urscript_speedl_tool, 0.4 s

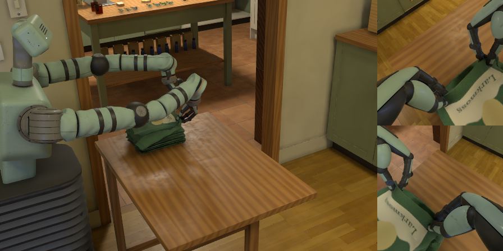R -70 805 1633, -69 72 4, 63 58 52, 0, tips 17 29 105, 17 43 106, 5 40 103. L -120 804 1735, -44 74 -51, -78 -59 -20, 0, tips 9 -34 104, 19 -44 105, 7 -48 106. Base. Camera 903, -2 45 89, 100 5 0

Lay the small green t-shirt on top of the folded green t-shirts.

speedl(in_tool([0.001, 0.002, -0.005, -0.16, -0.05, -0.07]), a=5) # right
rq_move(155) # right
set_thumb([-0.009, -0.077, 0.021]) # right
set_index([0.001, 0.066, 0.011]) # right
set_middle([-0.002, 0.043, 0.007]) # right
speedl(in_tool([0.001, -0.005, -0.008, 0.17, -0.05, 0.07]), a=5) # left
rq_move(156) # left
set_thumb([-0.004, 0.077, 0.021]) # left
set_index([0.002, -0.060, 0.012]) # left
set_middle([-0.003, -0.041, 0.007]) # left
set_base([0.000, 0.000, 0.000])
